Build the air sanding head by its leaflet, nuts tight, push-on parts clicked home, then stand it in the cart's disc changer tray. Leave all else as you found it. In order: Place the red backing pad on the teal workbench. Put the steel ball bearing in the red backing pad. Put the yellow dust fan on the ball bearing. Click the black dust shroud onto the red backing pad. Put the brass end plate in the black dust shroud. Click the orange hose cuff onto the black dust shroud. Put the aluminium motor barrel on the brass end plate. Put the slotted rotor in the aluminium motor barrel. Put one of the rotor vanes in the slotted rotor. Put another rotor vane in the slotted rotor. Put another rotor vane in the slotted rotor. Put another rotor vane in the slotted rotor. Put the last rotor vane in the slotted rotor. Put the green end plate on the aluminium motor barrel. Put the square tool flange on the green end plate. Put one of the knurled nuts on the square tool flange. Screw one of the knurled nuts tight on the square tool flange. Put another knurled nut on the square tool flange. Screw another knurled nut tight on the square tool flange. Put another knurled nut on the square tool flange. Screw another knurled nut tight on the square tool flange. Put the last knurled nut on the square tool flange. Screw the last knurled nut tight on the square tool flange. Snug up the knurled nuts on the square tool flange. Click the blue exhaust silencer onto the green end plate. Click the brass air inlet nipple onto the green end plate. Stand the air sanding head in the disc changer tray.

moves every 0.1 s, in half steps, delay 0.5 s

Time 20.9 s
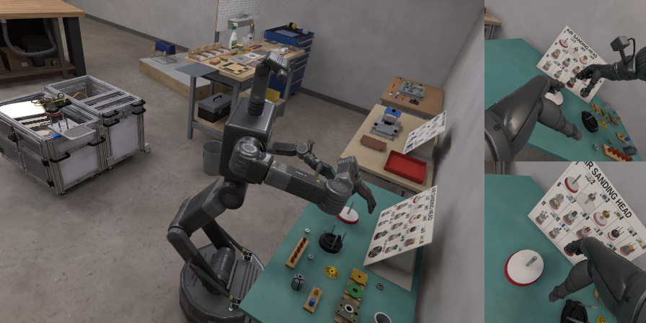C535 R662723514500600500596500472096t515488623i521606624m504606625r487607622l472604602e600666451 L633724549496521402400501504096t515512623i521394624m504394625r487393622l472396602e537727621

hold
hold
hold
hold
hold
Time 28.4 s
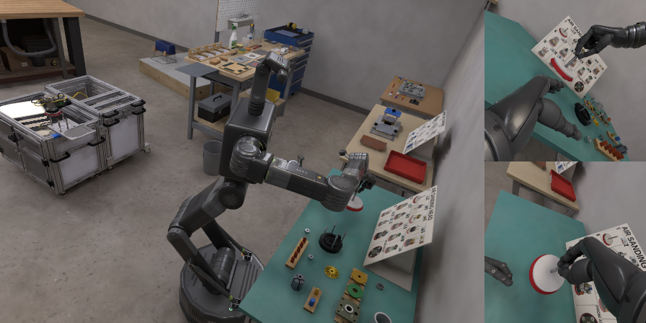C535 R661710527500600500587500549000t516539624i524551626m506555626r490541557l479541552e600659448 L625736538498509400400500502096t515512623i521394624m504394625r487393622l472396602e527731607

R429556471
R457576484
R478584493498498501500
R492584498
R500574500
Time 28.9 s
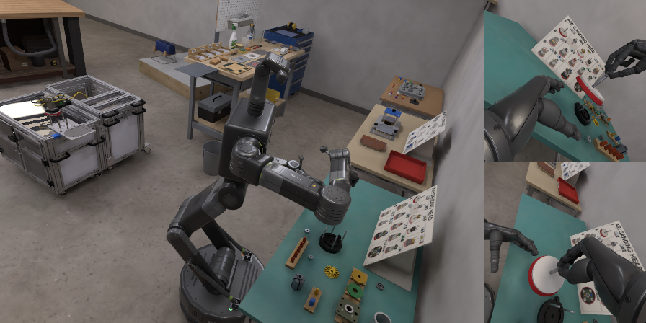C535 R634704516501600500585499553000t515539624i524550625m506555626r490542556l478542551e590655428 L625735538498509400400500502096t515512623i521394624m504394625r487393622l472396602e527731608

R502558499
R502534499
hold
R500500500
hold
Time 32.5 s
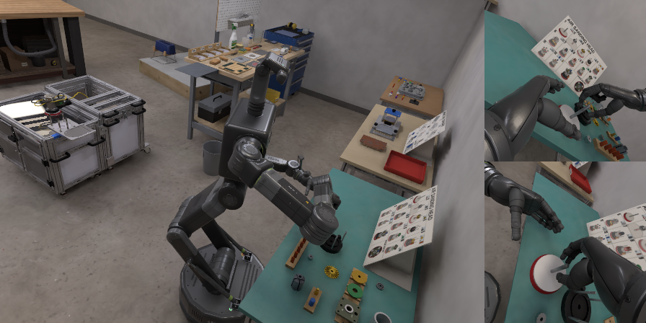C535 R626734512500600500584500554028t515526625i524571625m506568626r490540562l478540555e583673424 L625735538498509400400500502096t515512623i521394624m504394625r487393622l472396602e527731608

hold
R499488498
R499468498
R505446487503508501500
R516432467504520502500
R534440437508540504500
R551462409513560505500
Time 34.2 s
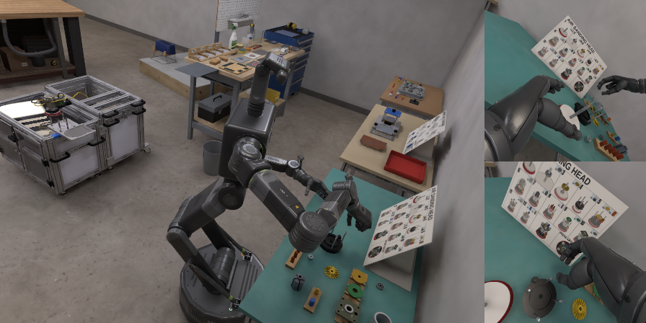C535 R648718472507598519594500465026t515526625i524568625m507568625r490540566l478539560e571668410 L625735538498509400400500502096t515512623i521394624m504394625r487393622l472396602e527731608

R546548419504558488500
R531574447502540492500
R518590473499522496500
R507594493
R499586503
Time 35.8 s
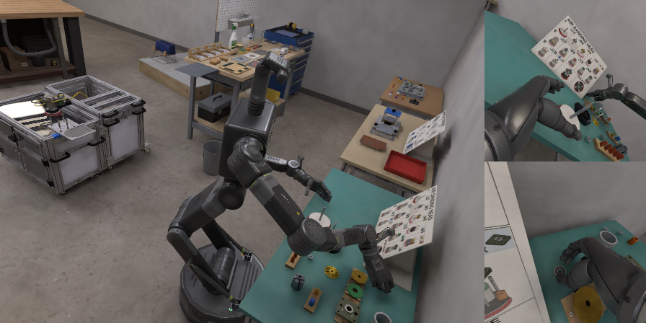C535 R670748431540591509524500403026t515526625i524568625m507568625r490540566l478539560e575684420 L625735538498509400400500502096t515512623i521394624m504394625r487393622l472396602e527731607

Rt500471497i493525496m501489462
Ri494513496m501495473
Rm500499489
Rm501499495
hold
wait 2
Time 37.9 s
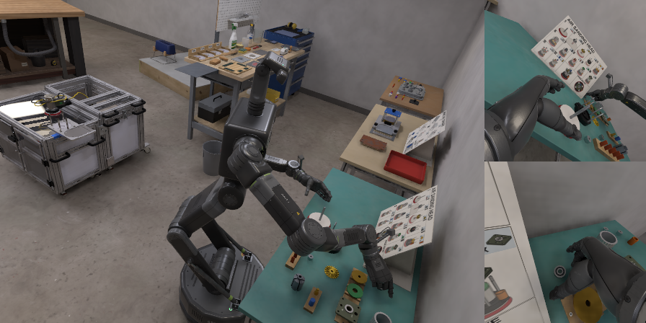C535 R670748431540591510524500403063t515493624i515599626m507544575r490540566l478539560e575684420 L625735538498509400400500502096t515512623i521394624m504394625r487393622l472396602e527731607

Rt500502498i500500499
Rt500507499i501494498m500500498r500500499l501500499
Rt500502500i500497500m499500500r500501500l501500500
Ri500499500
Rt500498500m500500501r500500501
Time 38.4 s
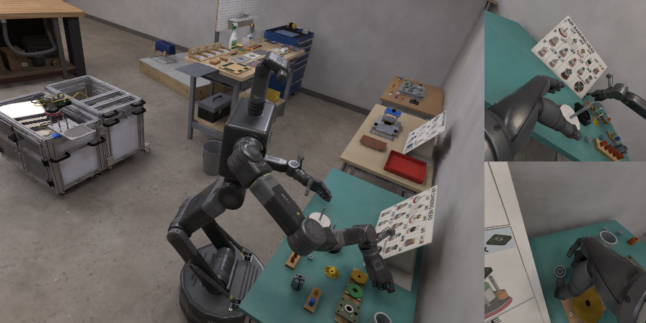C535 R670747431540591510524500403032t516514609i516578610m507544575r490540566l478539560e575684420 L625735538498509400400500502096t515512623i521394624m504394625r487393622l472396602e527731607

hold
hold
R502508503
R506522505
R507534507
R506538505
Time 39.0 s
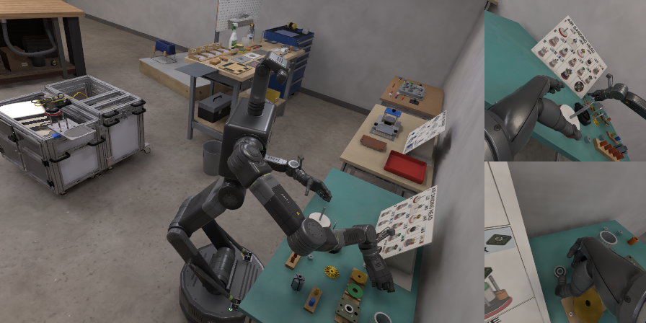C535 R670748431540591510524500403027t516518607i516575608m506544574r490540566l479539560e575684420 L625735538498509400400500502096t515512623i521394624m504394625r487393622l472396602e527731607

R502532503
R501524502
R500514500
hold
hold
hold
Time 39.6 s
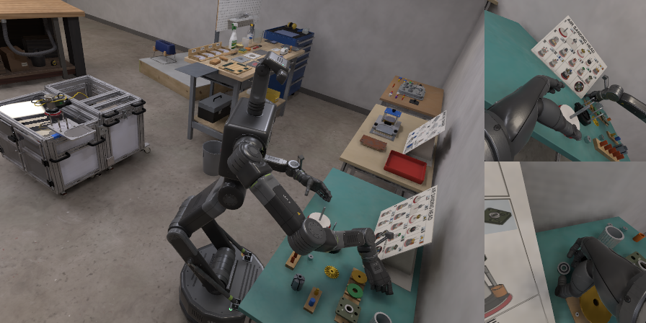C535 R672754432540591510524500403027t516518607i516575608m506544574r490540566l479539560e577687423 L625735538498509400400500502096t515512623i521394624m504394625r487393622l472396602e527731607

Rt500504500i500496500
Rt501505500i501495500
Rt500505500
Ri501495500
Ri500495500
Ri500495500
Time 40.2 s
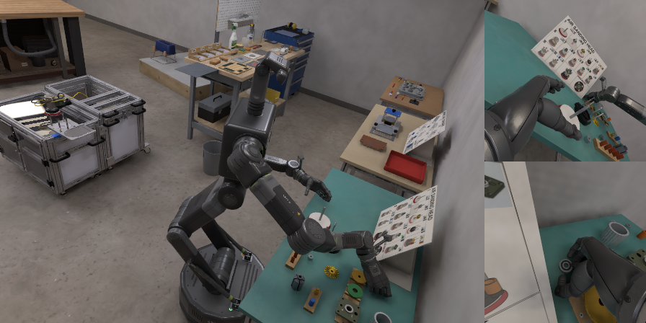C535 R672757432540591510524500403027t516518607i516575608m506544574r490540566l479539560e577688425 L625735538498509400400500502096t515512623i521394624m504394625r487393622l472396602e527731607

Rt499497500i500495500
Ri501495500
Ri501495500
Ri501495500
Rt499501500i500500499
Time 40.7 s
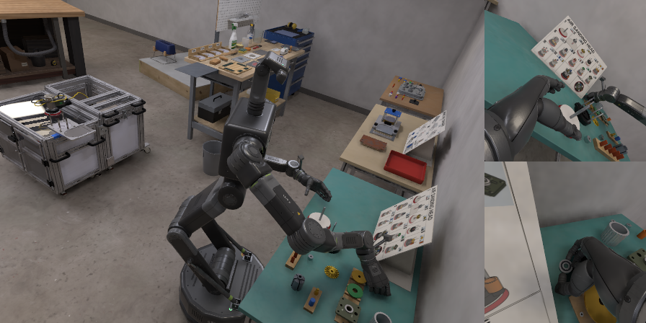C535 R672757432540591510524500403018t517522606i517567608m506544574r490540566l479539560e577688425 L625735538498509400400500502096t515512623i521394624m504394625r487393622l472396602e527731607

Rt499504500i500498499m500500498r500500497l500500498
Rm500500497
Rt499504500i500496499m500500497r500500497l500500497
Rt500503499i501495498m500500497r500500497
Rm500500497r500500497l501500498
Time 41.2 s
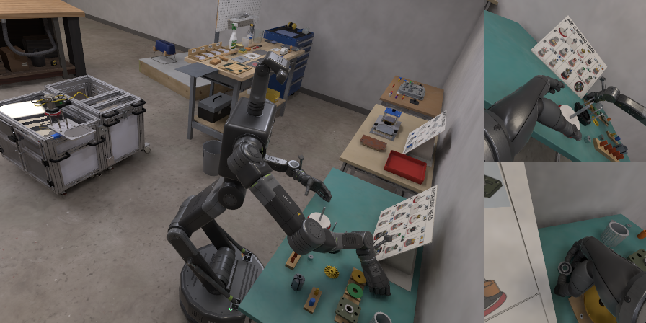C535 R672757432540591509523500403018t517520606i518561608m506544574r490540566l479539560e577688425 L625735538498509400400500502096t515512623i521394624m504394625r487393622l472396602e527731607

Rm500500497r500500497l501501498
Rt499502499m500500497r500500497l500501498
R499500498
R500494500m500500497r500501498l500500498
R502484499
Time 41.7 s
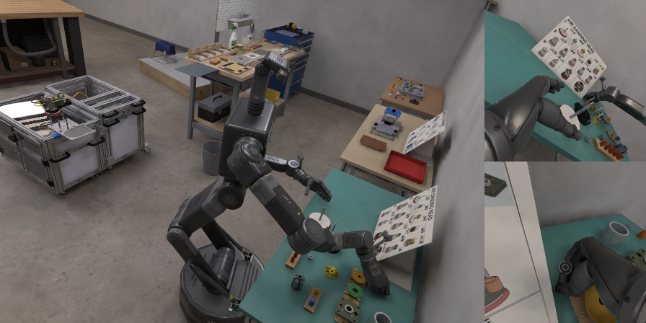C535 R672757432540591510524500403016t518523606i518563608m506544570r490540562l479540556e577688425 L625735538498509400400500502096t515512623i521394624m504394625r487393622l472396602e527731607

R502470499t499501499i500496498l500501499 L500498500
R500452500m500500501r500501500
R498424501r500501501l500500501
R495400506500498500500m500500502
R482390527501496502500r500500502l501499502
R469402553501494502500
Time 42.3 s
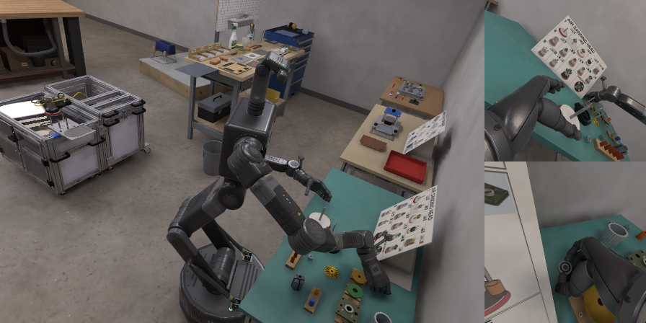C535 R672755432540591510524500403016t517523607i518563608m506544565r490541558l479540553e577688424 L625735538498509400400500502096t515512623i521394624m504394625r487393622l472396602e527731607

R453436584500490500500
R441470604500488500500t500502499i501495498r500500499l500500499
R434490616500486500500m500500499
R436498618501486502500r499501498l500501498
R438502618501486502500m500500498
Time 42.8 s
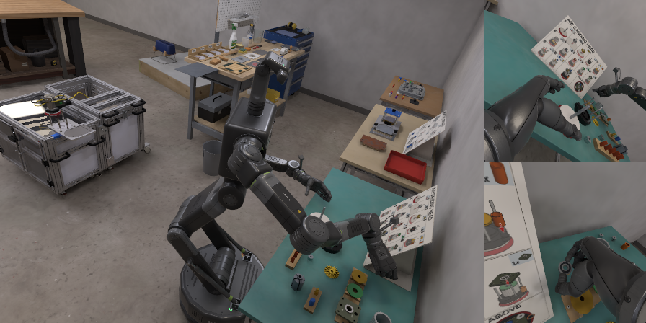C535 R670733435540591510525500403016t517523606i518563608m506544567r490541560l479540554e576679418 L625735538498509400400500502096t515512623i521394624m504394625r487393622l472396602e527731607

R438502621501484502500e538488534
R437500619500486500500r500500499e554458543
R437498617498486501500e563442556
R436500615499486503500e565438569
R438502611501486502500e564434582
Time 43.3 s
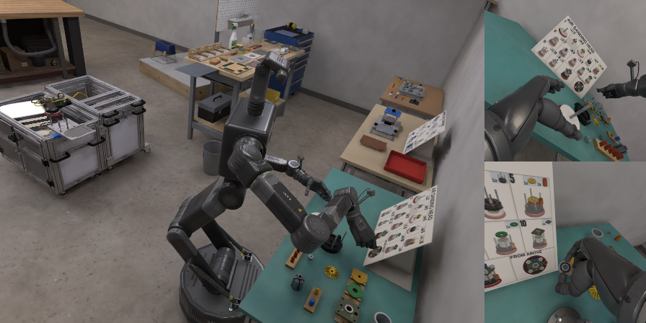C535 R654726463538591515536500407016t517523606i518563608m506544566r490542559l479541553e576678418 L625735538498509400400500502096t515512623i521394624m504394625r487393622l472396602e527731607

R443506600501488502500e557442589
R451510590501488502500e547454592
R466516563e528482566
R479516536500496500500e514504541
R489510512e504510517
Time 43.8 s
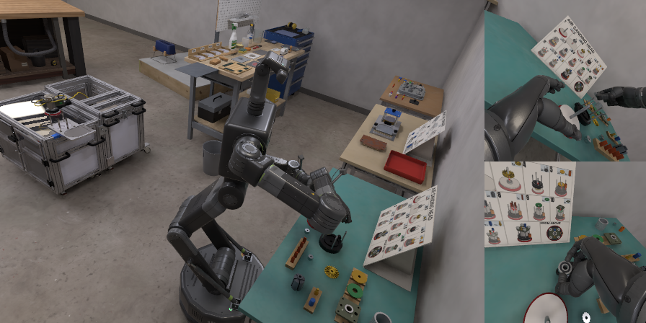C535 R637727494536591519548500412016t517523606i518563608m506544565r490542558l478541553e590668431 L625735538498509400400500502096t515512623i521394624m504394625r487393622l472396602e527730607

R498502501501498502500t500501500i501496499m500500501r500500501e500502500
Rm500500502l500499501e499500498
R501498497t500501499r500500502
Ri500496498l500499502
hold
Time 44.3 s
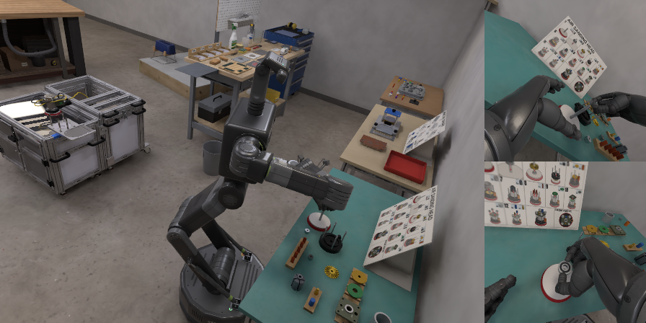C535 R627730512535591522554500416016t517523606i518563608m506544565r490542558l478541553e600660450 L625735538498509400400500502096t515512623i521394624m504394625r487393622l472396602e527731607

hold
hold
hold
hold
hold
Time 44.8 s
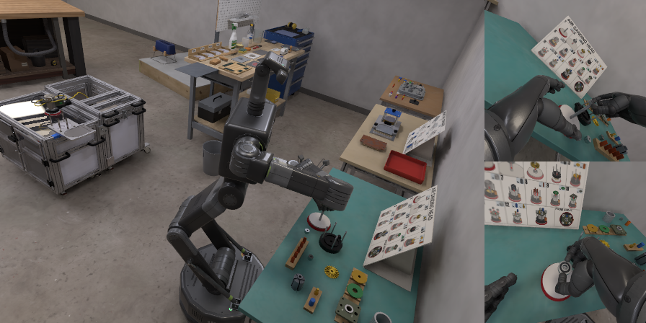C535 R627730512534591523555500416016t517522607i518562609m506544567r490542560l478540554e600661450 L625735538498509400400500502096t515512623i521394624m504394625r487393622l472396602e527731607

R501500497
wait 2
R499506496
R501514494
R501518494
R499518496
R501524497
R501532497
R501542497
R499552498
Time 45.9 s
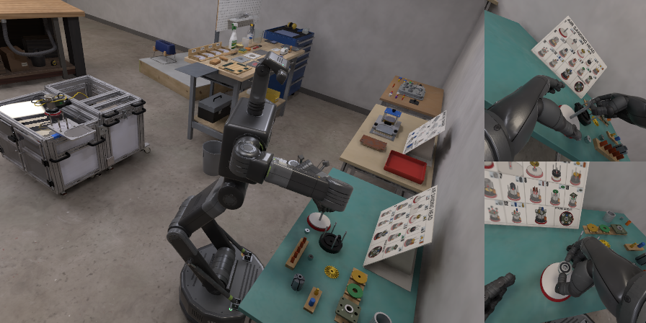C535 R627732511534591522555500416016t517522606i518562608m506544567r490542560l478540555e600662450 L625735538498509400400500502096t515512623i521394624m504394625r487393622l472396602e527731608

R499558498
R498552497
R498540497
R499526498
R499512498
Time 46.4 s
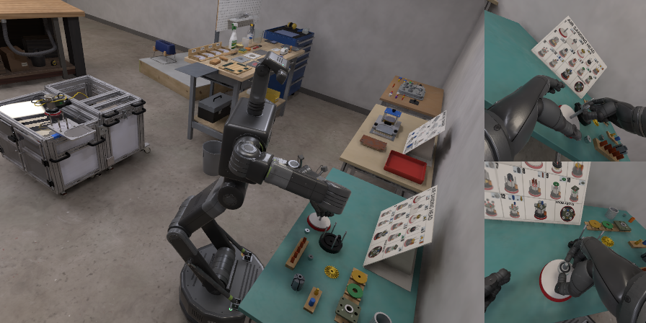C535 R627740511534591523555500416016t518522607i518562608m506544567r490542560l478540555e600666451 L625735538498509400400500502096t515512623i521394624m504394625r487393622l472396602e527731608

hold
hold
Rt499501499i500498499
Rt499500500i500499500
Rt500499500i500501500
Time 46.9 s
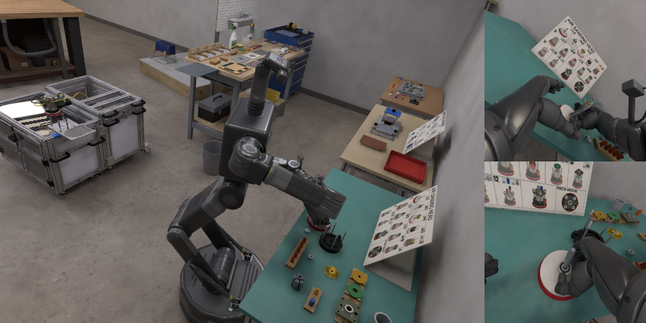C535 R627752511534591522554500416016t518522607i518562608m506544567r490542560l478540555e599674453 L625735538498509400400500502096t515512623i521394624m504394625r487393622l472396602e527731608

Rt500498500i500502500
Rt500497500i500503500
Rt499497500i500503500
Rt499495501i499510499m500500503r500500502l500500502
Rt499497500m500500505r500498503l501499503
Rt498499500m500500505r500498503
R500500500t499500499m500500504r500499503l501499502
Rl500500502
Rr500500502
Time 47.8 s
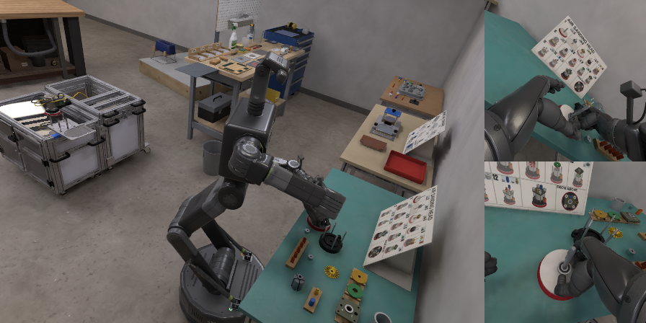C535 R627752511534591522555500416021t517519607i518565608m506544567r490542560l478540555e599674453 L625735538498509400400500502096t515512623i521394624m504394625r487393622l472396602e527731608

hold
Rt499500500r500500501
hold
R499488498m500500501
R499468498
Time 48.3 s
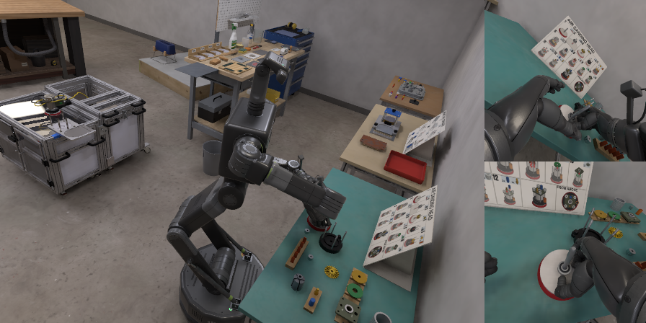C535 R627752511534591523555501416027t516517606i517574607m506544574r490540565l479539559e599674453 L625735538498509400400500502096t515512623i521394624m504394625r487393622l472396602e527731607

R501444497t500501500
R501424497t502502500
R501412497t501502500
R499410496
R499408488500502500500
R499406474500506500500
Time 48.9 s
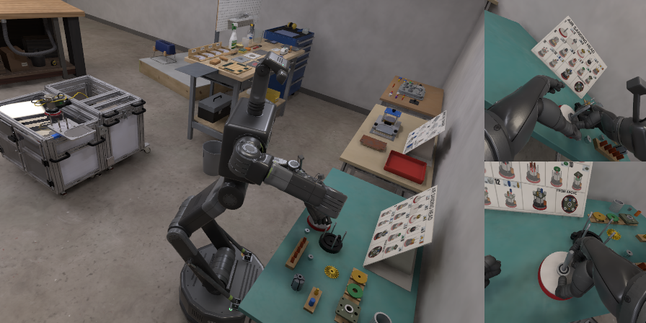C535 R627748511534591523555501416027t515517606i517574607m506544574r490540566l478539559e599672453 L625735538498509400400500502096t515512623i521394624m504394625r487393622l472396602e527731608

R499426442498516501500e484436460
R497466405500526500500e472450439
R495500377500532500500e460480421
R493518366500532500500e451498415
R494522368498532501500
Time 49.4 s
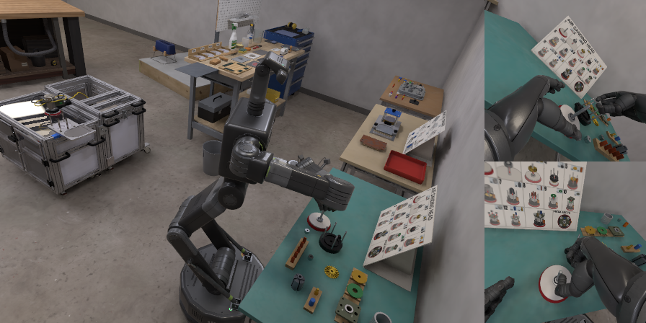C535 R627725509534591522554500416025t516519606i517574607m506544575r490540566l478539559e599658448 L625735538498509400400500502096t515512623i521394624m504394625r487393622l472396602e527731607

R494520372498534501500
R496524374500534500500
R496528379499532498500
R497542390497528499500
R500560415498522501500
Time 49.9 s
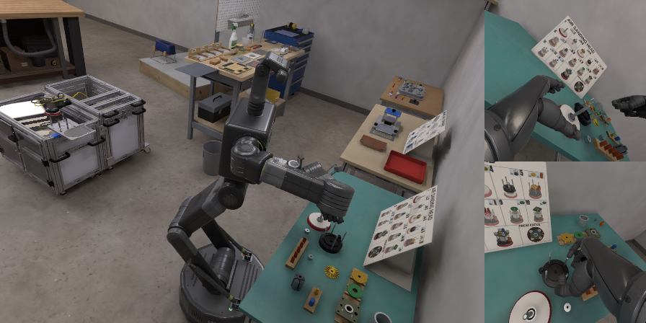C535 R626720481539591513532500405025t516519606i517574607m506544575r490540566l478539559e591649430 L625735538498509400400500502096t515512623i521394624m504394625r487393622l472396602e527731607

R501578441500516500500e479550483
R502588467500510500500e496552498
R501582484e507548510
R502562496
R500538500
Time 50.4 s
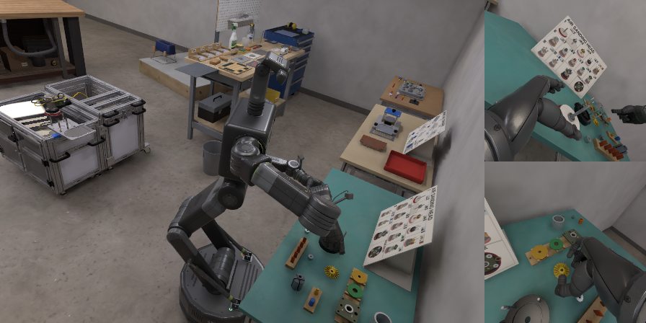C535 R625729449541591501504500400025t516519606i517574607m506544575r490540566l478539559e576652413 L625735538498509400400500502096t515512623i521394624m504394625r487393622l472396602e527731607

hold
R501502502
hold
hold
hold
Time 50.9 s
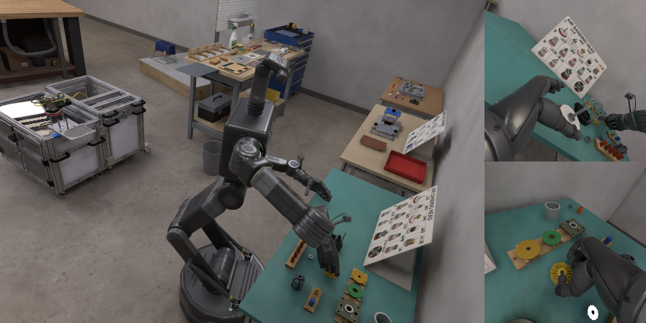C535 R625749443540591499498500400025t516519606i517574607m506544575r490540566l478539559e574664412 L625735538498509400400500502096t515512623i521394624m504394625r487393622l472396602e527731608

hold
R499498503
hold
R501498502
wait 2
Rt499494503i499506503
Rt499489510i499509509
hold
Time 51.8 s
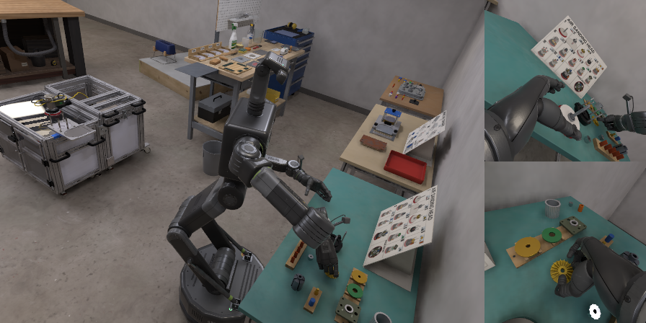C535 R625750443541591499498500400025t516519606i517574607m506544575r490540566l478539559e575665413 L625735538498509400400500502096t515512623i521394624m504394625r487393622l472396602e527731608

Ri499505506
Rt499499502
hold
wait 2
R499508503
R501516504499502498500
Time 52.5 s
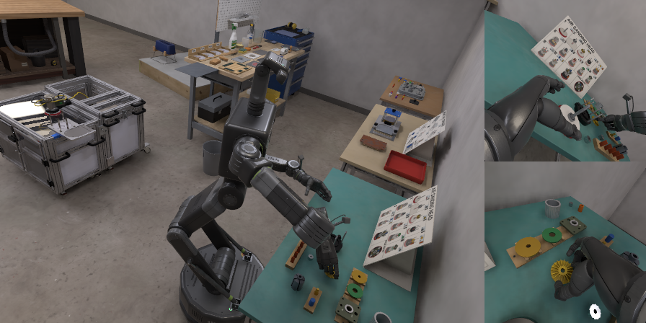C535 R625750443541591499498500400041t515508616i515585617m506544575r490540566l478539559e575665413 L625735538498509400400500502096t515512623i521394624m504394625r487393622l472396602e527731608

R501520504
R501516502
R500510500
hold
Rt500499500
Rt500499500
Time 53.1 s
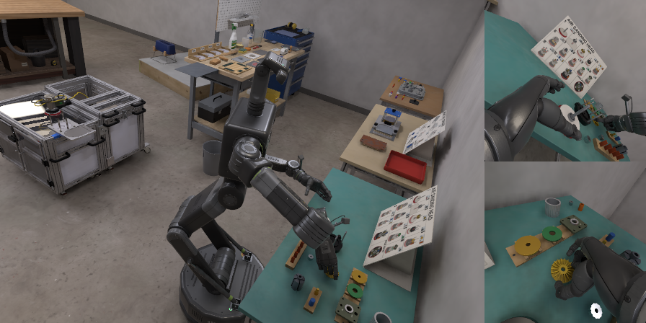C535 R625752444541591499498500400041t515509617i515585618m506544575r490540566l478539559e576667414 L625735538498509400400500502096t515512623i521394624m504394625r487393622l472396602e527731608

Rt500502497i500497496
R503502501t500505492i500495492
R503504501i501496493
R503504501t501504494i501496494
R503504501t501504497i501495497
R503504501t501504498i500500499
